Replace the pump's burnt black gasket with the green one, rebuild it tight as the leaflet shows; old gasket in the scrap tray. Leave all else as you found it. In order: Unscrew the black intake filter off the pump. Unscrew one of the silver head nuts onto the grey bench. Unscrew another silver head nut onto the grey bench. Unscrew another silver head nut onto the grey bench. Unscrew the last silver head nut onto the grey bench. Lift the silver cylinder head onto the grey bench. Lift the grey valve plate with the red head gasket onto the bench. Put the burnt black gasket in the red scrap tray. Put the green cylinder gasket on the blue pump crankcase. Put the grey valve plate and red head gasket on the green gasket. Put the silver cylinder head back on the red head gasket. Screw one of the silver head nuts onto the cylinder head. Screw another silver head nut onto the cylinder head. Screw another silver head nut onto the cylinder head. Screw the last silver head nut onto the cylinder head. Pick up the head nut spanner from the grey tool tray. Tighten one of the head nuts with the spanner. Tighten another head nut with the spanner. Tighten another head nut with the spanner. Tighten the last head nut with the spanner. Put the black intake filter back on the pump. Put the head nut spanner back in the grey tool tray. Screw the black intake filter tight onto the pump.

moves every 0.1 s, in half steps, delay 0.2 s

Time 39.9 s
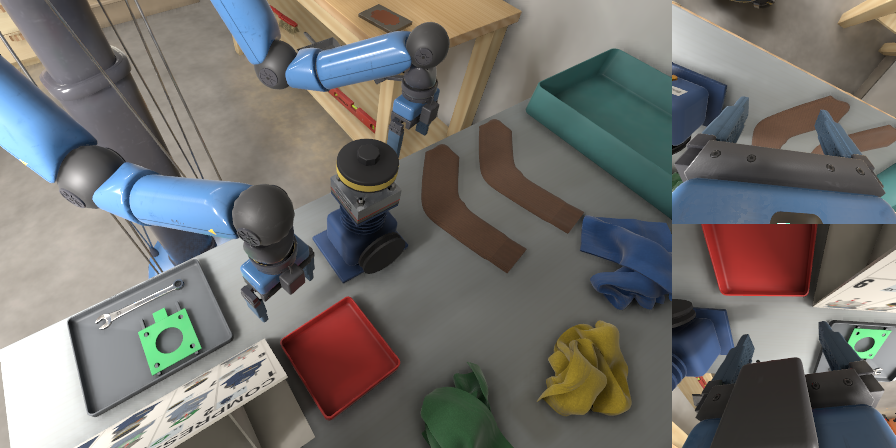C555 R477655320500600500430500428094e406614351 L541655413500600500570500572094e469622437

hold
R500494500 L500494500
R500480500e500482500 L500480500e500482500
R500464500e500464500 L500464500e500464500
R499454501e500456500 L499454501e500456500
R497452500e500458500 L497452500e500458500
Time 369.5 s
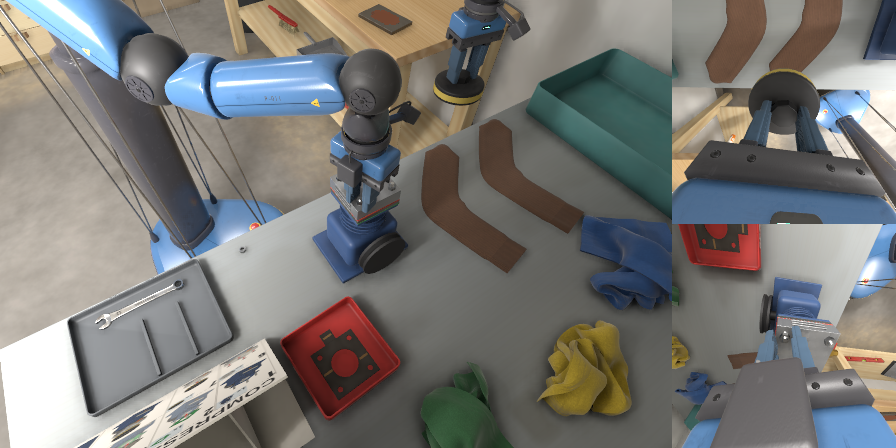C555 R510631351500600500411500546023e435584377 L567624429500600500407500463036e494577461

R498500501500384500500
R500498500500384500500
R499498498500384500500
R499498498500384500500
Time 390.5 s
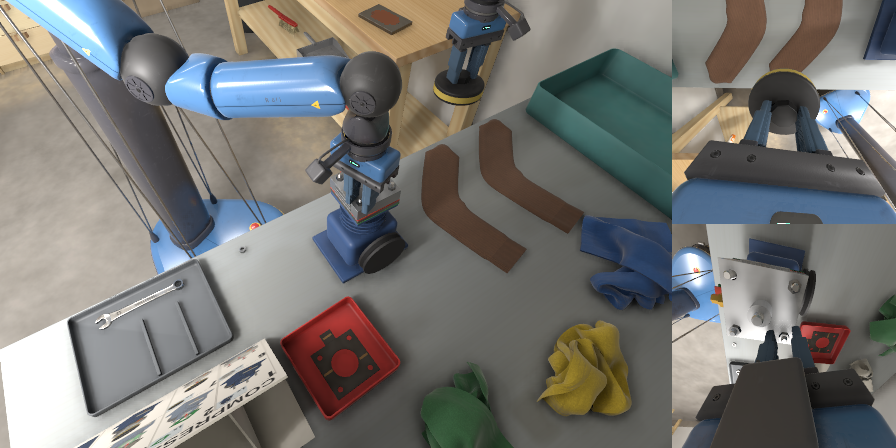C555 R510632351500600500590500457023e435584376 L567624429500600500407500463036e494577461

R499500503499388498500
R499500503499402498500
R500500500500424500477
R499500498500458500500
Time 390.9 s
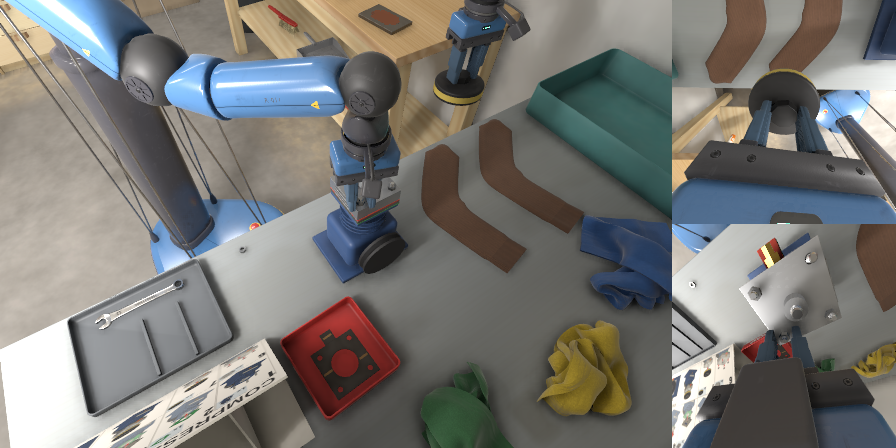C555 R510632352500600500592500538023e435585377 L567624429500600500407500463036e494577461

hold
hold
hold
hold
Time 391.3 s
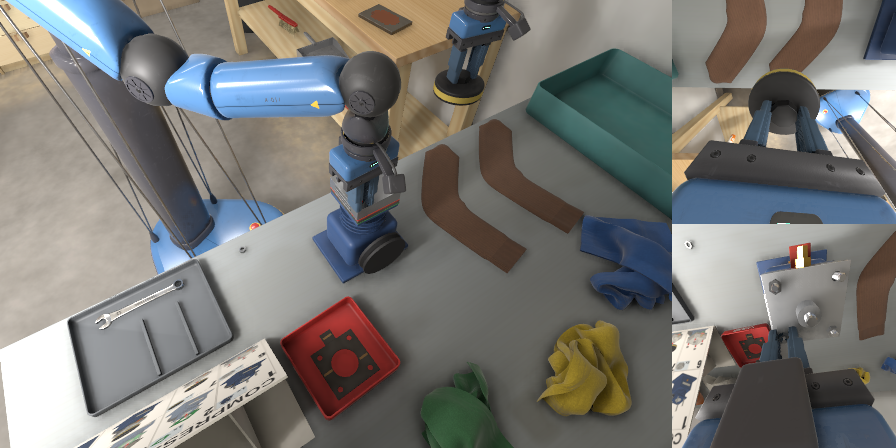C555 R510632351500600500584500555012e435585377 L567624429500600500407500463036e494577461

R500500500500512500500
R500500500500552500500
R499500498500592500500
R499500498500610500500
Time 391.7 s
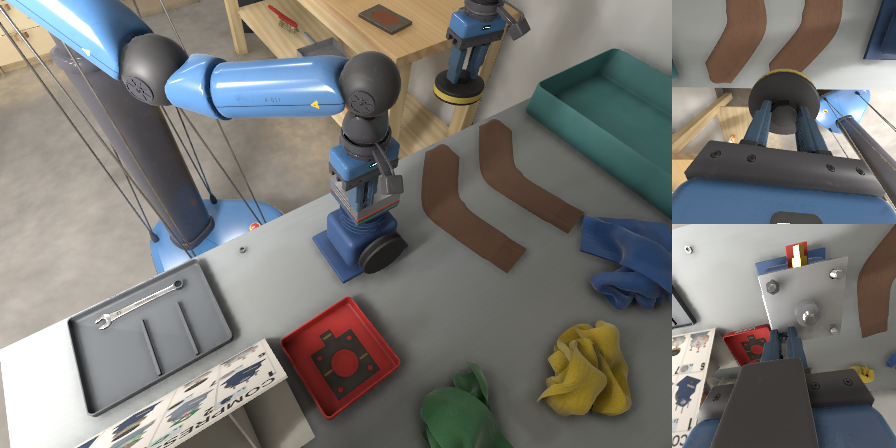C555 R510632351500600500592500539012e435584377 L567624429500600500407500463036e494577461

R500500500500612500500
R500500500500612500500
R500500500500612500500
R500500500500612500500
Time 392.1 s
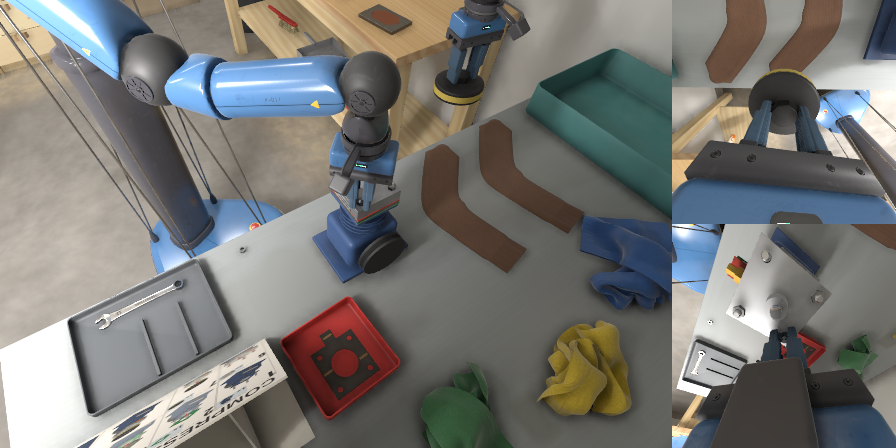C555 R510632351500600500590500456012e435584377 L567624429500600500407500463036e494577461

R500500500500612500500
R500500500500612500500
R500500500500612500500
R500500500500612500500
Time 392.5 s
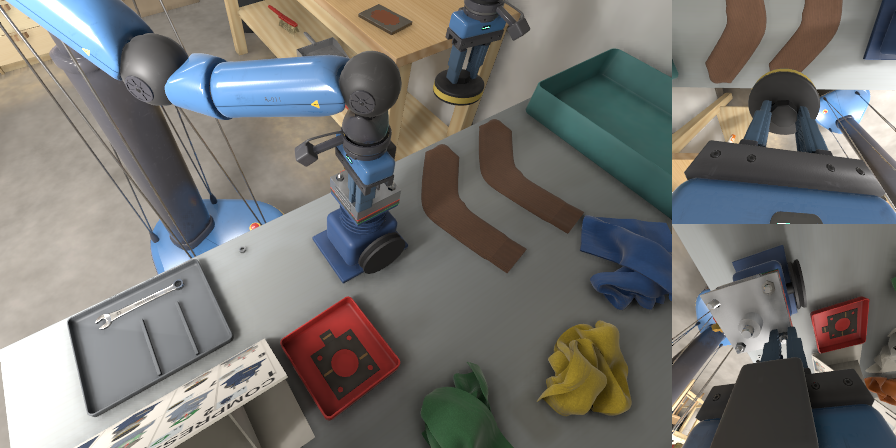C555 R510632351500600500525500403012e435584377 L567624429500600500407500463036e494577461

R500500500500612500500
R502500499500612500500
R502500499499612498500
R501500497499612498500
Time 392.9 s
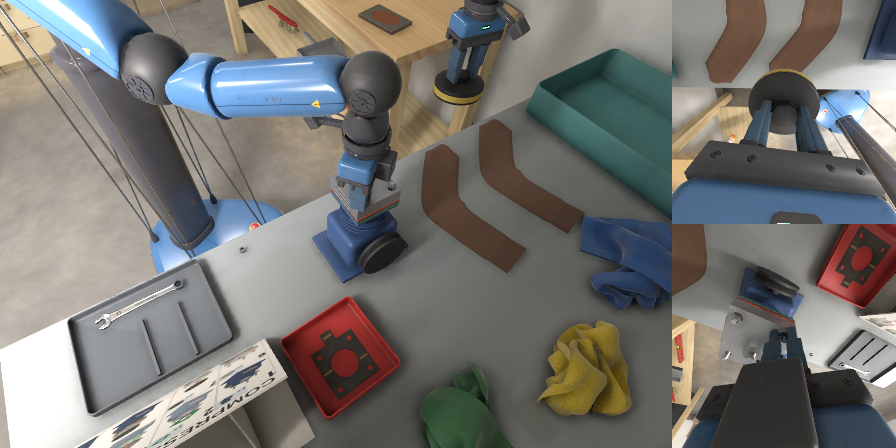C555 R510632352500600500442500418012e435584377 L566624429500600500407500463036e494577461

R501500497502612499500
R501500497502612499500
R501500497500612500500
R499502498500612500500
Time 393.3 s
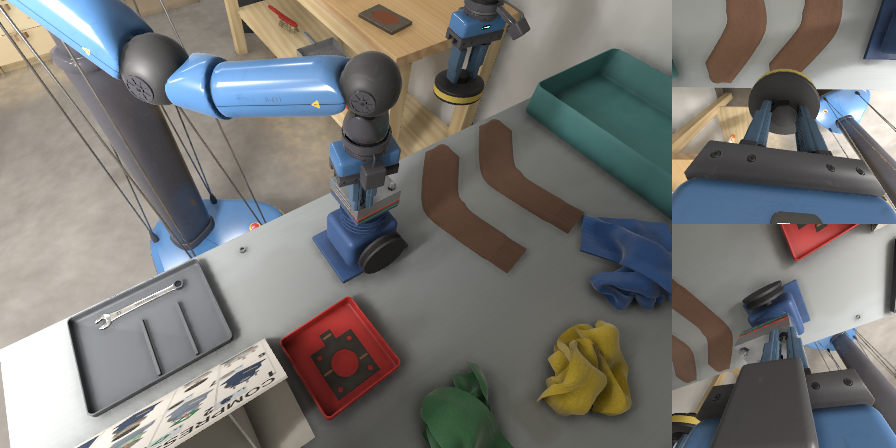C555 R510632352500600501400500491012e435584376 L567624429500600500407500463036e494577461

R499502498500612500500
R499502498500612500500
R499502498498612501500
R499502498498612501500
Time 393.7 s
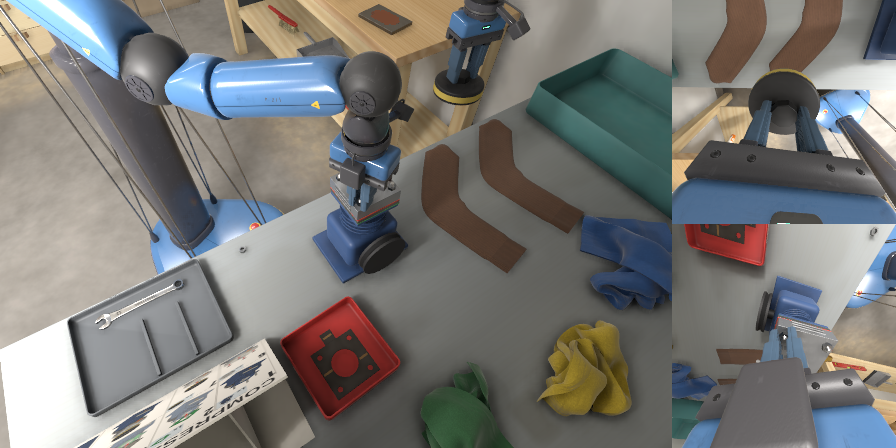C555 R510632352500600500428500570012e435584376 L567624429500600500407500463036e494577461

R499502498500602500500
R499502498500560500500
hold
R499502498500504500500
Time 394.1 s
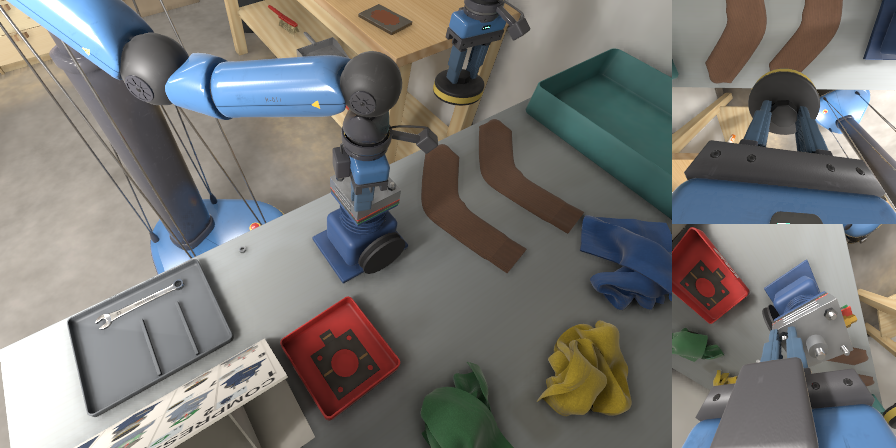C555 R510632351500600500488500599013e435584376 L567624429500600500407500463036e494577461

hold
R499502498500502500513
hold
R499502498500500500500
hold
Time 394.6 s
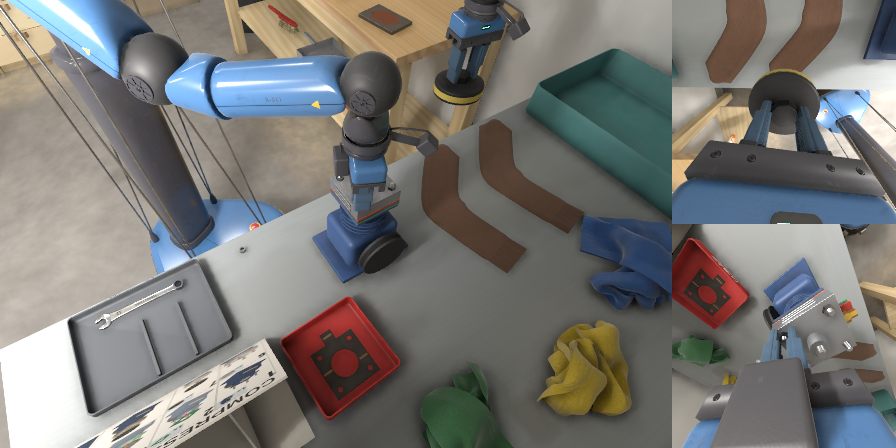C555 R510632351500600500490500599013e435584376 L567624429500600500407500463036e494577461

hold
hold
hold
hold
R482486502500488500500
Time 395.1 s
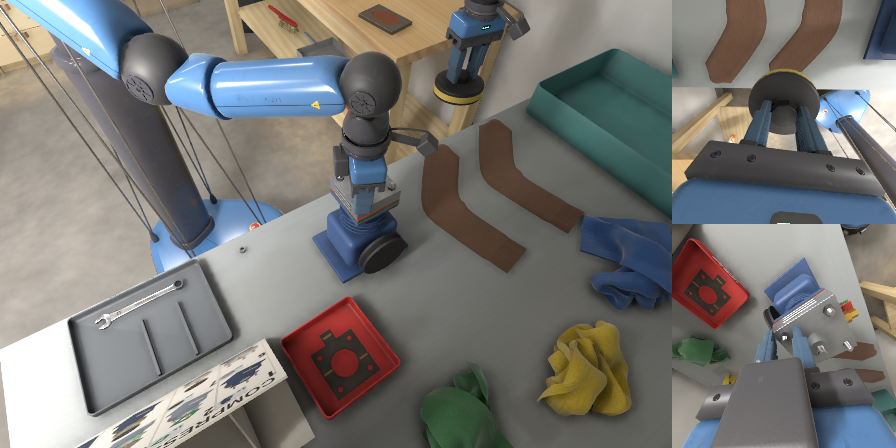C555 R510632351500600500490500599025e435584376 L567624429500600500407500463036e494577461

R460474505500472500500
R433484508498454497500
R411502510497438495500
R407522511497430495500
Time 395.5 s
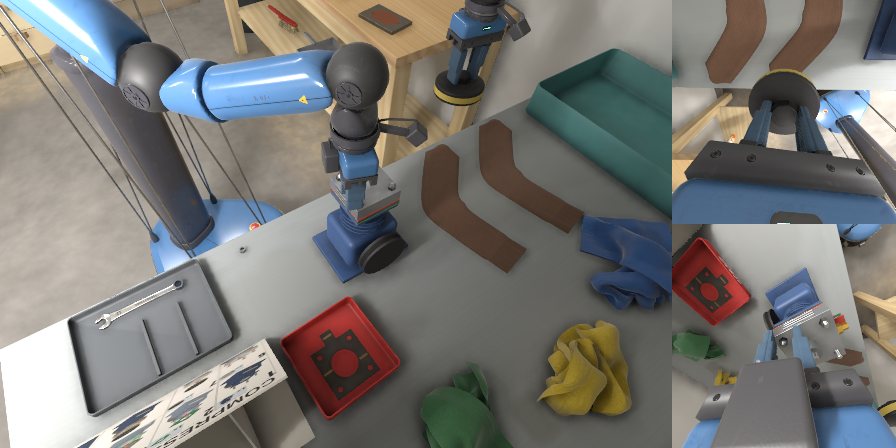C555 R502629352501600499470501595026e428591378 L567624429500600500407500463036e494577461

R414538511496428498500
R421556511499428506500
R428570511502430511500
R433576508503430508500
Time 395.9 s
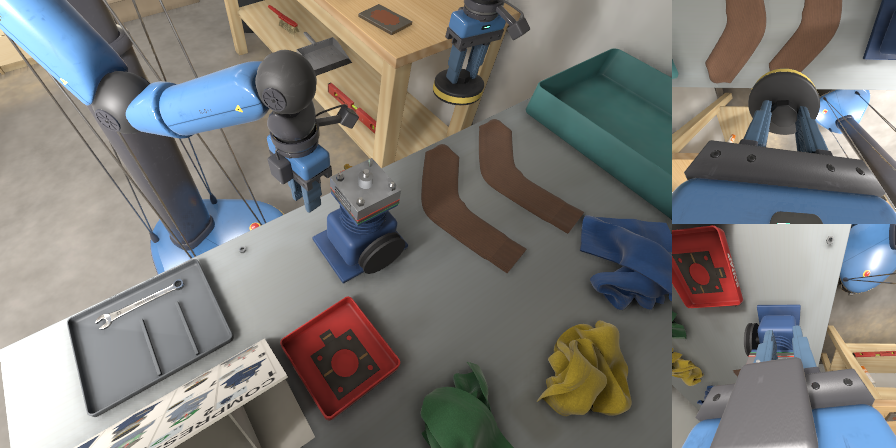C555 R483637354503600499425503566026e411604382 L566624429500600500407500463036e494577461

R435578507499430503500
R433578508500430500500
R432576509500430500500
R434576509500430500500
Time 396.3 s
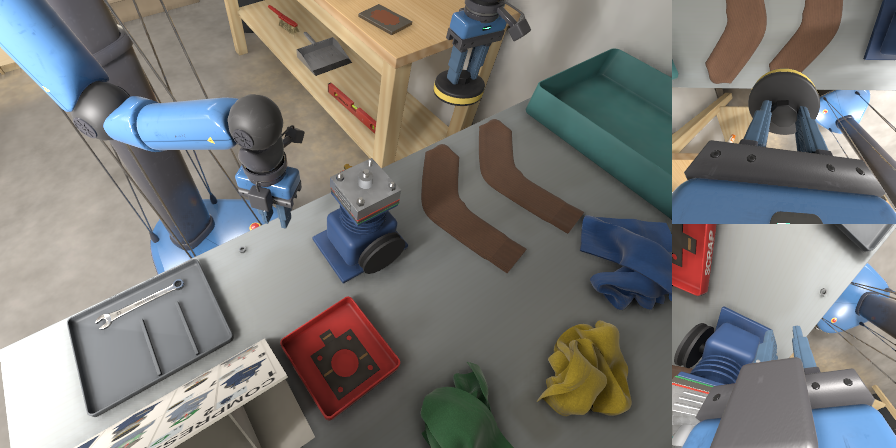C555 R468654356500600500402500518026e396611387 L567624429500600500407500463036e494577461

R436578508500430500500
R435578507498430501500
R439570506498436501500
R463542505500462500500
